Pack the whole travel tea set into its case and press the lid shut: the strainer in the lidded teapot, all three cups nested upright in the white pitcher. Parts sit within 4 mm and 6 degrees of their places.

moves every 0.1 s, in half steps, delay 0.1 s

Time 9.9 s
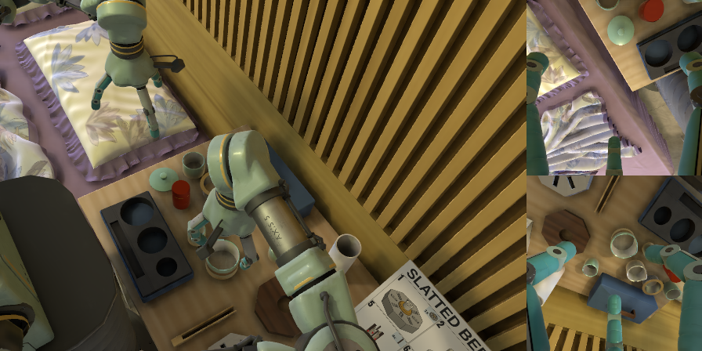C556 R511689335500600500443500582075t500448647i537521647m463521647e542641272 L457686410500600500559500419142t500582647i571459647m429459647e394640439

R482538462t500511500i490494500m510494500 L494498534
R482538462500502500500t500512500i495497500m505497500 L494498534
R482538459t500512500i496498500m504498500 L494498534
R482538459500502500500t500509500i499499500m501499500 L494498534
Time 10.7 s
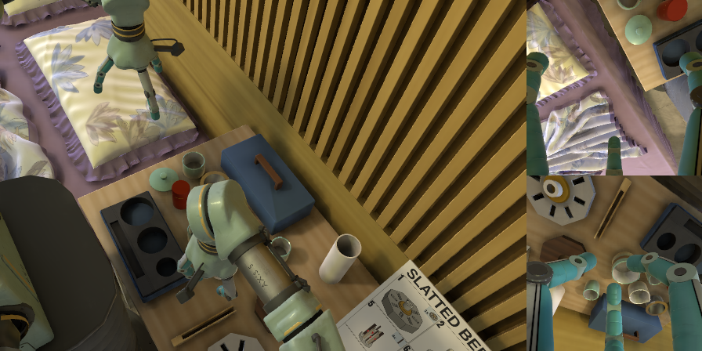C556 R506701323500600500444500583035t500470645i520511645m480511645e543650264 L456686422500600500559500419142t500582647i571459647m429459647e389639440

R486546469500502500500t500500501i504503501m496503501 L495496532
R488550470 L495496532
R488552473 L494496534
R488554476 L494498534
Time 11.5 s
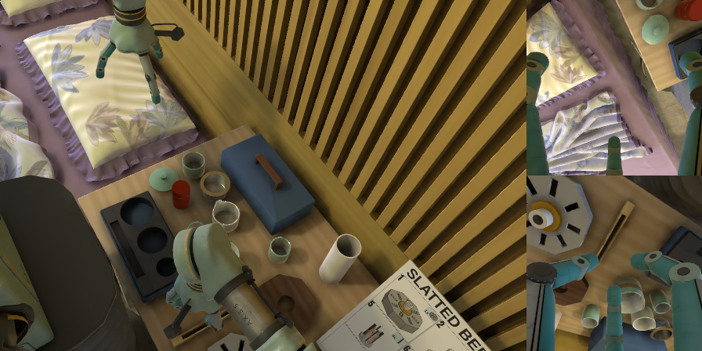C556 R502718315500600500445500584041t500471647i525515646m475514646e541662257 L454686433500600500559500419142t500582647i571459647m429459647e385639440

R497542494500502500500 L493498527
R499536496 L494498523
R500530497 L497498517
R500524497 L498498513
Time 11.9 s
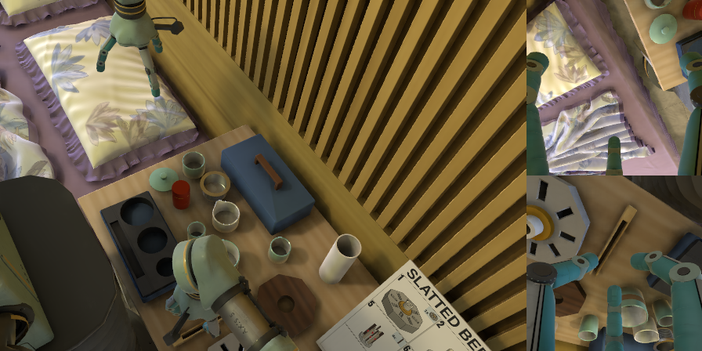C556 R502726314500600500446500584042t500471647i525515646m475515646e540668255 L453686439500600500559500419142t500582647i571459647m429459647e384638439

R500516500 L500496508
L499496504
R499502499
hold
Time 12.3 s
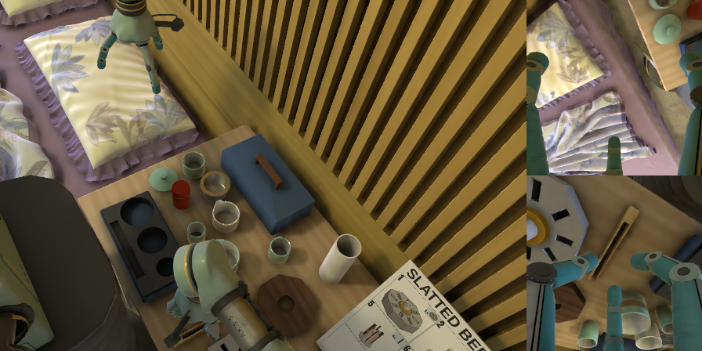C556 R502729314500600500446500584042t500471647i525515646m475515646e540669255 L453686440500600500559500419142t500582647i571459647m429459647e384638439

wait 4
R499496496 L499494496
hold
hold
L499496496
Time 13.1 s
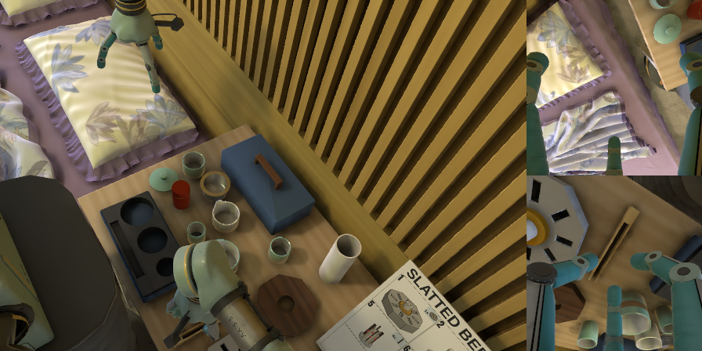C556 R502729314500600500446500584042t500471647i525515646m475515646e540669255 L453686440500600500559500419142t500582647i571459647m429459647e384638439

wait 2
R499502499t500504500i496498500m504498500
R499506499t500508498i491495497m509495497
R497514500t500503500i498499500m502499500
R499520501t500508498i491495497m509495497
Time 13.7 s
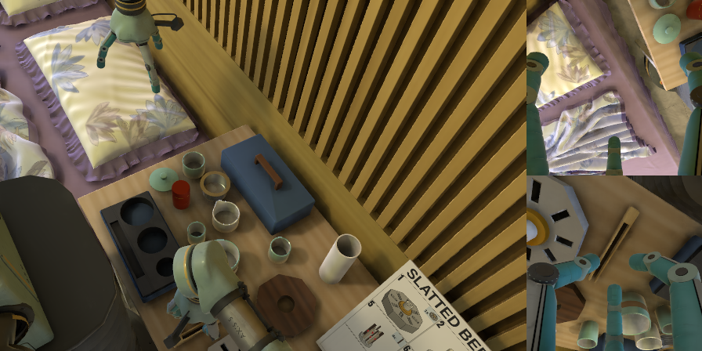C556 R502730314500600500446500584030t500476646i520512645m480512645e539670255 L453686440500600500559500419142t500582647i571459647m429459647e384638439

R500526503t500516494i482489491m518489491
R500530503t500498501i502501502m498501502
R500534503i508504504m492504504
R501534501
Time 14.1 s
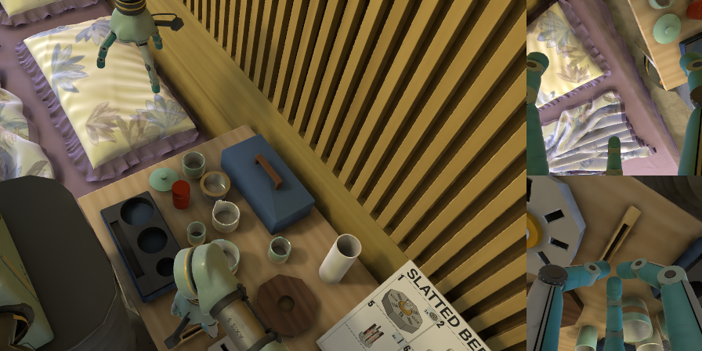C556 R501734315500600500446500584015t500483644i512507643m488507643e539673255 L453686440500600500559500419142t500582647i571459647m429459647e384638439

R501534501
R500534500
R499534501
R500536500
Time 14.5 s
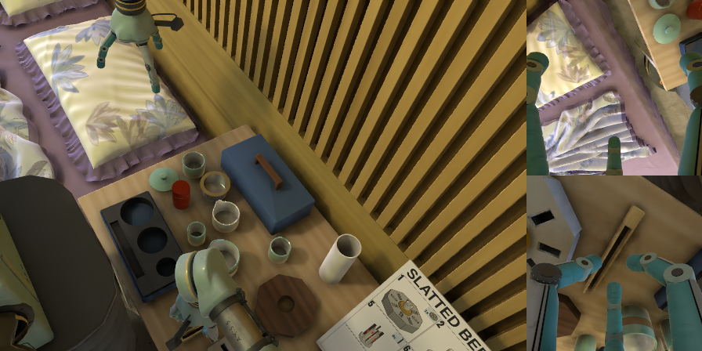C556 R502739315500600500446500584033t500475647i521512647m479512647e538676255 L453686440500600500559500419142t500582647i571459647m429459647e384638439

R499534499
R499532499
R499524499e496510501
R499516499
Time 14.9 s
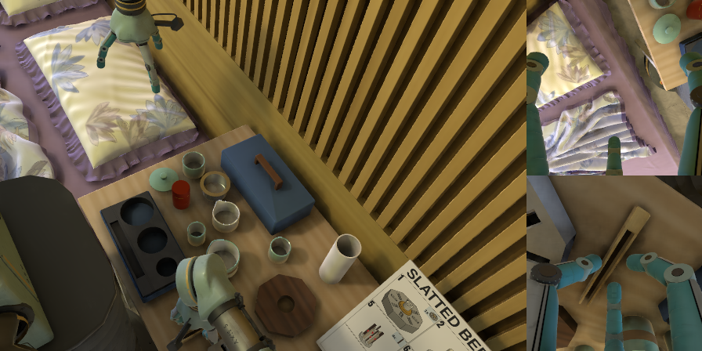C556 R502746315500600500446500584033t500475647i521512647m479512647e536680255 L453686440500600500559500419142t500582647i571459647m429459647e384638439

hold
R499502499
hold
hold
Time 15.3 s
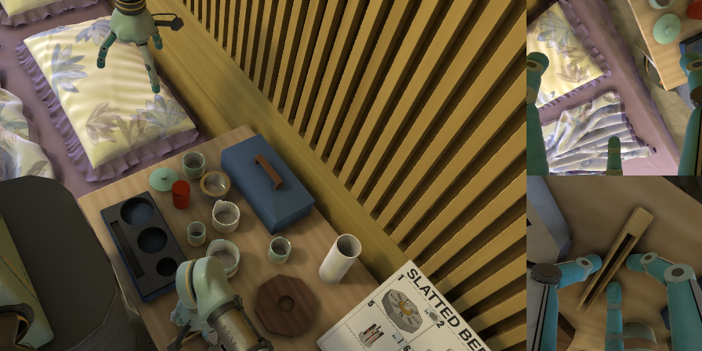C556 R502748315500600500446500584033t500475647i521512647m479512647e536680255 L453686440500600500559500419142t500582647i571459647m429459647e384638439

hold
Rt500506500i495497500m505497500
hold
Rt500506500i495497500m505497500
Ri495497500m505497500
Rt500501499i495497499m501500499
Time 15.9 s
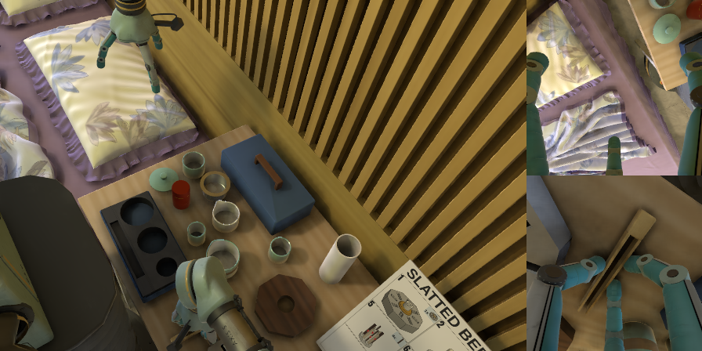C556 R502748315500600500446500584023t500480647i517510647m483510647e536680255 L453686440500600500559500419142t500582647i571459647m429459647e384638439

Ri494496499m500500499
Ri497497499
Rt500506498i497497498m505496498
Rt500510497i494496496m510493496
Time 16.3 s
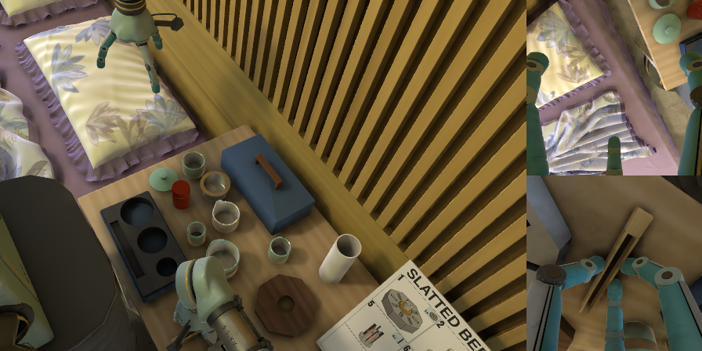C556 R502748315500600500446500584020t500479647i513508647m484510646e536680255 L453686440500600500559500419142t500582647i571459647m429459647e384638439

Rt500512495i491494494m512491494
Ri492493495m509493495
Ri496493497m504493498
Ri499493498m500493499
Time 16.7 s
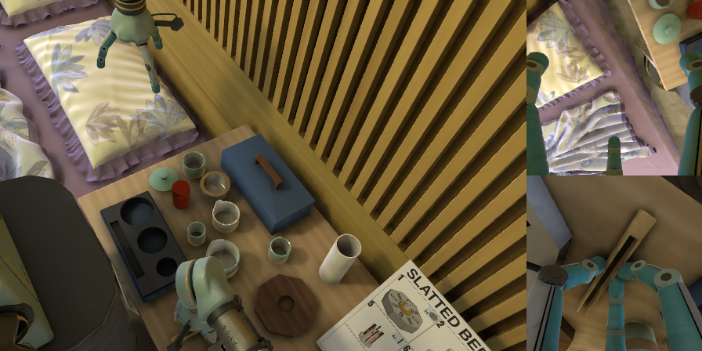C556 R502748315500600500446500584011t500481647i507508644m493508644e536680255 L453686440500600500559500419142t500582647i571459647m429459647e384638439

Ri500492499
hold
hold
R500494497i500492498m499492498
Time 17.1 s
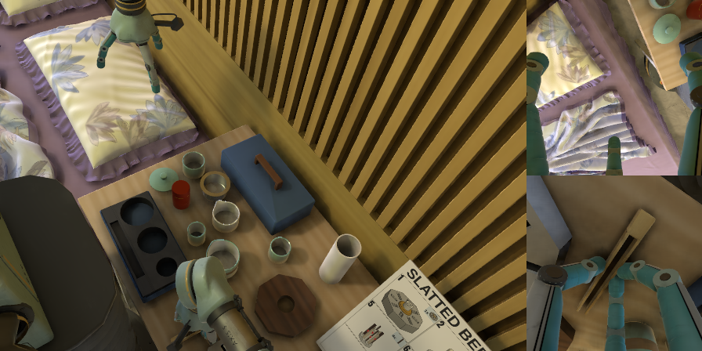C556 R502748315500600500446500584011t500481647i508507645m492507644e536680255 L453686440500600500559500419142t500582647i571459647m429459647e384638439

R500490497
R500482497t500512495i501492498m498492499
R499474499
R499464499i502492499
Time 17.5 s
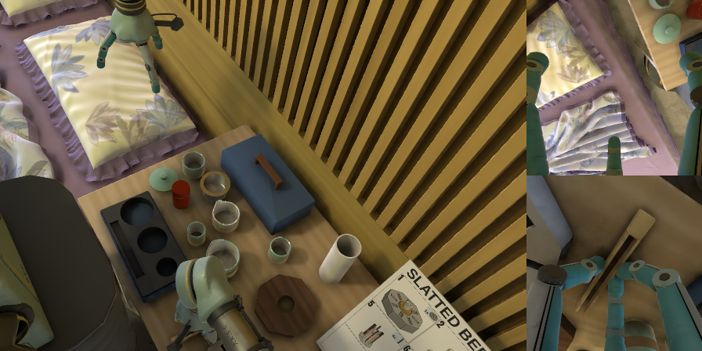C556 R502746315500600500446500584011t500480647i507507644m491507644e536679255 L453686440500600500559500419142t500582647i571459647m429459647e384638439

R496454499500498500500
R494446500
R491440503500494500500
R486436508500488500500
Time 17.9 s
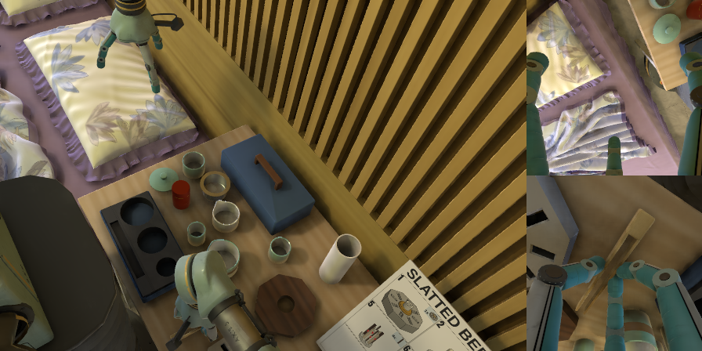C556 R501739315500600500445500584011t500480647i508507644m491507644e538675256 L453686440500600500559500419142t500582647i571459647m429459647e384638439

R480436514500480500500
R472444520500472500500
R464456527500464500500
R460470531500460500500
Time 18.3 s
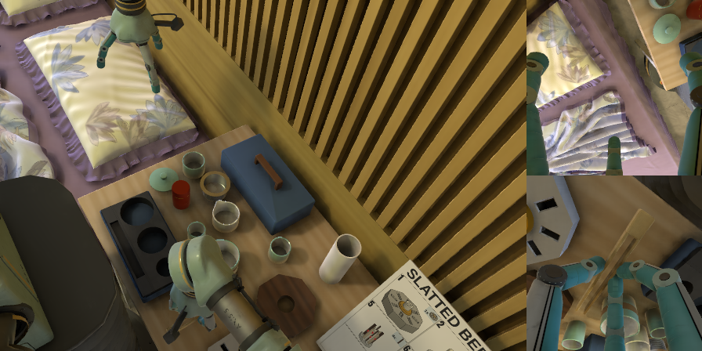C556 R499731318500600500438500578011t500480647i508507644m491507644e540670261 L453686440500600500559500419142t500582647i571459647m429459647e384638439

R457482534500456500500
R457490534500456500500
R457496534500456500500e496484568
R459498532501456501500e492488564
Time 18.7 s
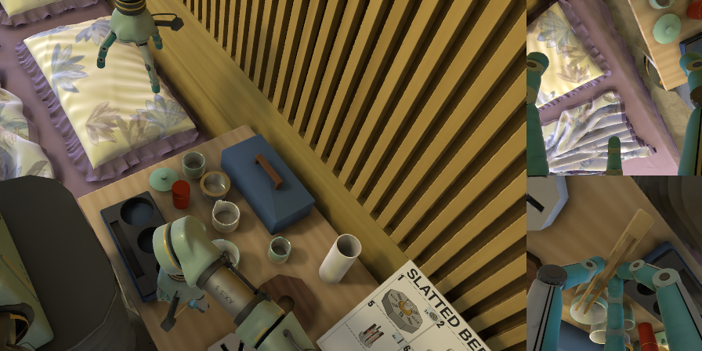C556 R491727324500600500419500559011t500480647i508507644m491507644e539667275 L453686440500600500559500419142t500582647i571459647m429459647e384638439

R457498531501456501500
R459496529501456501500
R459496529500456500500
R457496531500456500500
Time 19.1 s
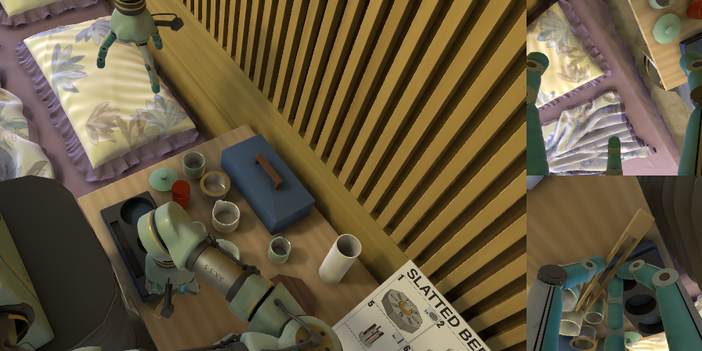C556 R484727329499600500407499538011t500480647i508507644m491507644e537665285 L453686440500600500559500419142t500582647i571459647m429459647e384638439

R457498534500454500500
R454498533500454500500
R454498533500454500500
R454498531500456500500
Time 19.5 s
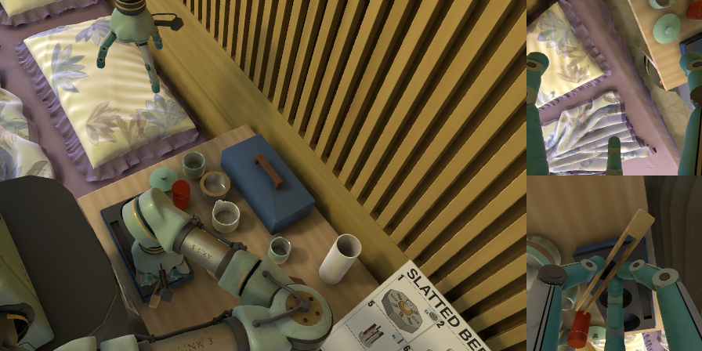C556 R477727335500600500401500513011t500480647i508507644m491507644e534664296 L453686440500600500559500419142t500582647i571459647m429459647e384638439

R456500529501456501500
R457500531501456501500
R456500532501456501500
R456498532500456500500
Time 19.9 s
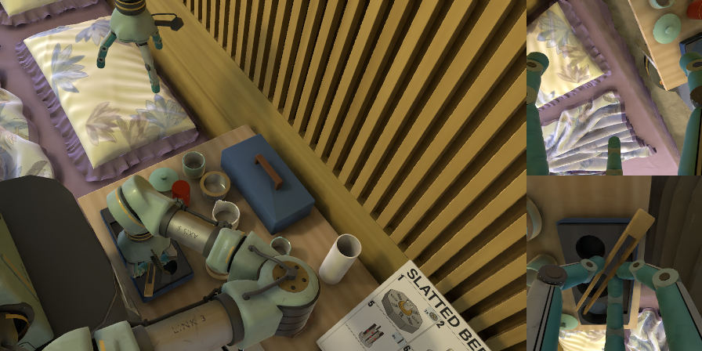C556 R470727340499600500401499488011t500480647i508507644m491507644e530662305 L453686440500600500559500419142t500582647i571459647m429459647e384638439

R454500531500456500500
R456500532501456499500
R457504531501458499500
R460512528501462501500
